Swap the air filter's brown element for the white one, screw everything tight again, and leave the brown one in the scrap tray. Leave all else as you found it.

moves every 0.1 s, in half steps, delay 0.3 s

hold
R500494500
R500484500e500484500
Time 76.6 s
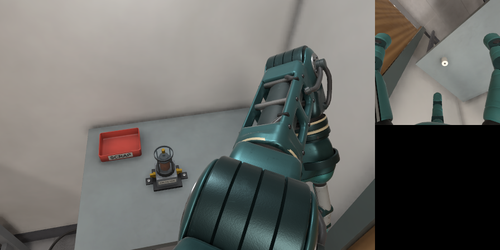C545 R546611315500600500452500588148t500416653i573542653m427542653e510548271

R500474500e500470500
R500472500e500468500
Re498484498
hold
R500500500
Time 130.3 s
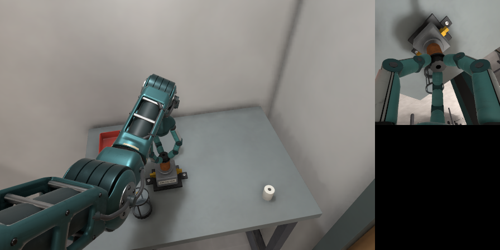C545 R480646367514598485565480426023t500479652i517510652m483510652e467581299

R503502494498376500500t500513494m516491491
R505502497498378500500t500513494i485491491m517490490
R505502497498378500500t500511495i484491491m518490490
R506502499498376500500t500512495i483490490m519489489
R506502501498378498500t500513494i482489489m520489488
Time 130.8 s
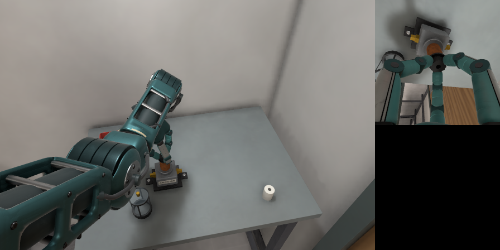C545 R480646367519598506595480522020t500483651i517510652m483510652e469574305

R506502501498376498500i481489489m521488488
R506502503500378498500t500514493i480488488m522487487
R506502503500378498500t500515493i479488487m523487486
R505502505502378498500t500516492i478487486m524487485
R503502506502378498500i477487485m525486484
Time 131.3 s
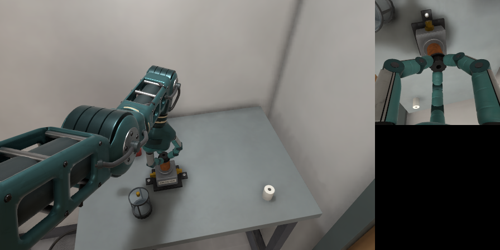C545 R480646366504598519524481595020t500483651i517510652m483510652e468566311

R503502506502378498500t500517491i476486484m525486483
R501502506502376498500i475485483m526485483
R499502506502376498500t500518490i474485482m527485481
R497502506502376498500t500519490i473484482m528484481
R497502506502376500500t500520489i472484480m529484479
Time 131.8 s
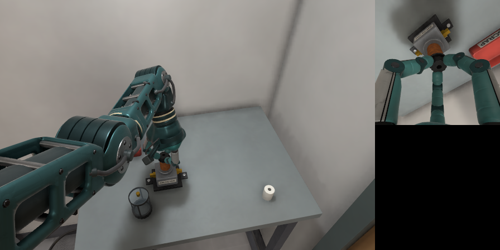C545 R481646366484598512427480566020t500484650i517510652m483510652e465572307

R495502503502376500500i471484480m530483479
R495502503502378500500t500521488i470483478m531483478
R494502501502378502500m532482477
R494502499502384502500
R496502499502424502500
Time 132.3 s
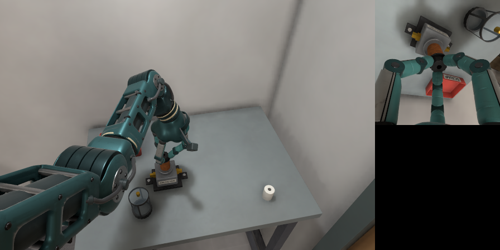C545 R481646367482598492408480466019t500484650i517510652m484509652e463580301

hold
hold
hold
Rt500511495i483491491m517491491
Rt500499500i499500500m501500500
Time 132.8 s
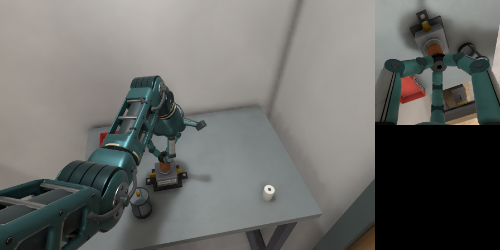C545 R481646368488598485440481422019t500484650i517510651m484509652e464583298

R497502495i501500500m499500500
R499502496498502500500t500498500i501501500m499501500
Rt500498500i501501499m499501499
R498502498500510500500t500497500i502501499m498501499
R499502496505550495500t500489501i507504500m493504499
R499502496508594489500t500486502m493504500
R499502496508618485500t500486503i505503501m495503501
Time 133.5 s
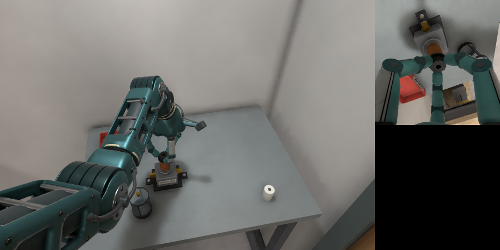C545 R481646367488598485438481424025t500482650i519511651m481511652e464583298

R498498500506618483500t500494502
R500498502502600482500t500500501
R500498502498582486500t500503500
R500498502497570490500
R500498502497554492500
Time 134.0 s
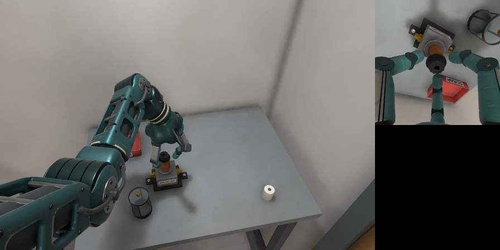C545 R481646367494600500400494502045t500467653i526515652m474515652e459580302

R500498500499530496500
hold
hold
hold
Rt500506500i496498500m504497500
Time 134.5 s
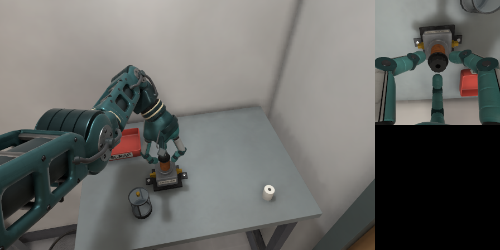C545 R481646367500600500409500541043t500470653i526515652m474515653e459568311

R500500500500498500500t500511500i491495500m509495500
Rt500511500i490494500m510494500
Rt500509497i490494496m511494496
R498498502500498500500t500501500i499499500m501499500
R500500500t500504498i496498498m505497498
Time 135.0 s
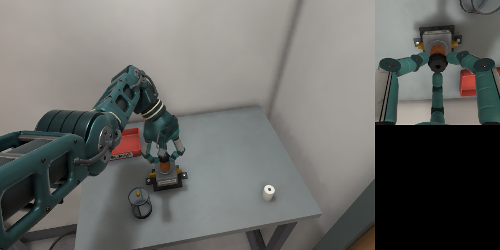C545 R481646367500600500408500540026t500479653i519511653m481511653e459569311

R500500500500498500500t500513495i486492493m515491493
R500500500500492500500t500522489i475485484m525485484
R500500500500466500500t500524487i470483480m529483480
R498500500500436498500t500522488i472484481m528484481
R498500500500416498500t500520489i474485483m526485483
